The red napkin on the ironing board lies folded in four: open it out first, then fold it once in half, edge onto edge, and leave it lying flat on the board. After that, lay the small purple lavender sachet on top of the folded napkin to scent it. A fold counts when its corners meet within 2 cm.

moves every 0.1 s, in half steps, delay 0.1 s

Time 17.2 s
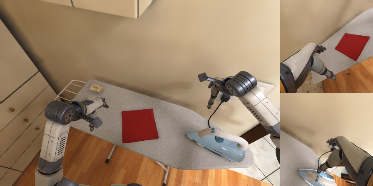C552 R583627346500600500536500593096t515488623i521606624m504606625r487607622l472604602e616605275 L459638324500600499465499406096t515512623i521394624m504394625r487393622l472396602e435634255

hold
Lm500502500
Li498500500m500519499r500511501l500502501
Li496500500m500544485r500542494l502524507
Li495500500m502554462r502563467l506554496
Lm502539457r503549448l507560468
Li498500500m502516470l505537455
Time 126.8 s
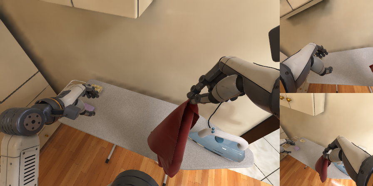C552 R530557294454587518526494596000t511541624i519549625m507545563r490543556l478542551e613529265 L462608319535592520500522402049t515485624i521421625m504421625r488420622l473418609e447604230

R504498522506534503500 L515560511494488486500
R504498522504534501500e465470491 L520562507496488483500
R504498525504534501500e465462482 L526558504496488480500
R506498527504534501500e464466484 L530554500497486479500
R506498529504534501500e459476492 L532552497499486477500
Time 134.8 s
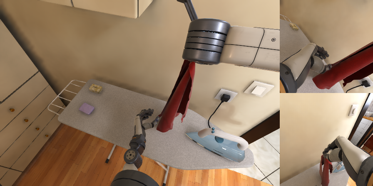C552 R544566340487581557592489538000t511541624i519549625m507545563r490543556l478542551e586528272 L521651332578521559560500420028t515475625i521432626m504432625r488432622l472429609e488626221

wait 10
L510506504
L522512506e523508507
L525510511e519508512
L522508514500498500500e512508516
L521506516e509508516
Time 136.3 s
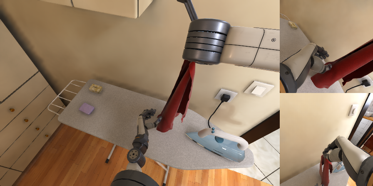C552 R544566340487581557592489538000t511541624i519549625m507545563r490543556l478542551e586528272 L524653334578520559560500420028t515475625i521432626m504432625r488432622l472429609e491627223

L521506513e508508515
L513504509e505504510
Le502500504
hold
hold
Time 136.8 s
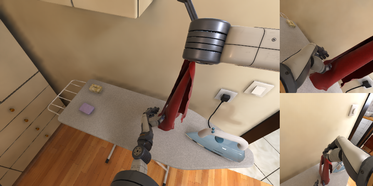C552 R544566340487581557592489538000t511541624i519549625m507545563r490543556l478542551e586528272 L528654337578520559561500421028t515475625i521432626m504432625r488432622l472429609e493629226

hold
hold
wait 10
Lt500498500i500502500r500501500l500501500
L502500504t500494500i500506500m500504500r500505500l500505500
L503500505
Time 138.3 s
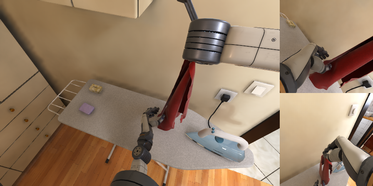C552 R544566340487581557592489538000t511541624i519549625m507545563r490543556l478542551e586528272 L528654337578520559561500421027t515474625i521432626m504432625r488432622l472429609e493629226

L505500507t500495500i500506500m500504500r500505500l500505500
L505500507t500495500i500506500m500504500r500505500l500505500
L502500504t500495500i500506500m500504500r500505500l500505500
Lt500495500i500506500m500504501r500505500l500505500
Lt500495500i500506500m500504501r500505500l500506500
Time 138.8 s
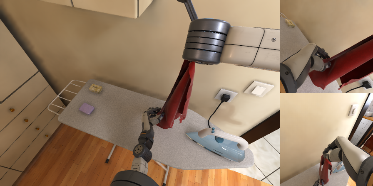C552 R544566340487581557592489538000t511541624i519549625m507545563r490543556l478542551e586528272 L529654338578520559561500420010t515466625i521442626m504438625r488440622l472438609e493629227

Lt500495500i500506500m500505500r500505500l500506500
Lt500495500i500507499m500506500r500505500l500506500
Lt500494500i500506498m500506499r500505500l501506500
Lt500493499m500506499r500505500l501506500
Lt500492499m500506500r500505500
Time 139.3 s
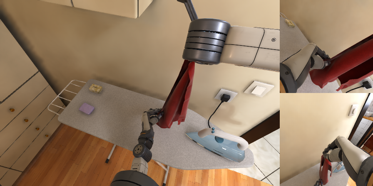C552 R544566340487581557592489538000t511541624i519549625m507545563r490543556l478542551e586528272 L529654338578520559561500421000t515461625i522449626m504446626r488448622l472447610e493629227

Lt500498499i499502499
Lt500495498i499503499m500500499
Lt501487496i499508497m500503498
Lt502481494i499511496m500505497
Lt502479494i498512496
